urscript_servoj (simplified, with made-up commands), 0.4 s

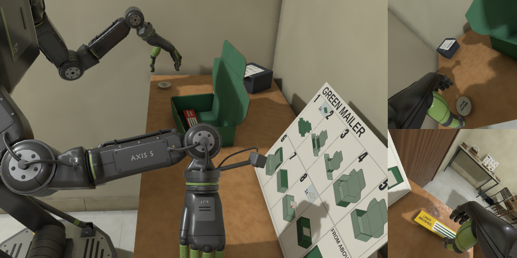R joints 43 39 -26 68 9 -103 91, 524 -508 867, 0 0 -100, -7 -100 0, 46, tips 15 16 124, 21 78 126, 4 77 125, -13 78 122, -28 80 109. L joints 13 22 15 110 21 -90 0, 474 384 887, 0 0 -100, -99 -14 0, 82, tips 15 2 124, 21 -95 126, 4 -95 125, -12 -95 121, -28 -95 107. Torso joints 443. Base. Camera 440 -937 1422, 10 85 -52, 99 -10 2
right: servoj([0.7444, 0.6883, -0.4598, 1.1940, 0.1648, -1.7917, 1.5965])
right: rq_move(132)
right: set_thumb([0.015, 0.016, 0.124])
right: set_index([0.021, 0.078, 0.126])
right: set_middle([0.004, 0.077, 0.125])
right: set_ring([-0.013, 0.078, 0.122])
right: set_little([-0.028, 0.080, 0.109])
left: servoj([0.2303, 0.3925, 0.2675, 1.9117, 0.3740, -1.5708, 0.0085])
left: rq_move(38)
left: set_thumb([0.015, 0.002, 0.124])
left: set_index([0.021, -0.095, 0.126])
left: set_middle([0.004, -0.095, 0.125])
left: set_ring([-0.012, -0.095, 0.121])
left: set_little([-0.028, -0.095, 0.107])
set_torso([0.443])
set_base([0.000, 0.000, 0.0000])

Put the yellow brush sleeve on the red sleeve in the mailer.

right: servoj([0.7149, 0.6666, -0.4620, 1.1430, 0.1498, -1.7253, 1.6173])
right: rq_move(95)
right: set_thumb([0.015, 0.009, 0.124])
right: set_index([0.021, 0.085, 0.126])
right: set_middle([0.004, 0.084, 0.125])
right: set_ring([-0.013, 0.085, 0.122])
right: set_little([-0.028, 0.087, 0.109])
left: rq_move(39)
left: set_little([-0.028, -0.097, 0.106])
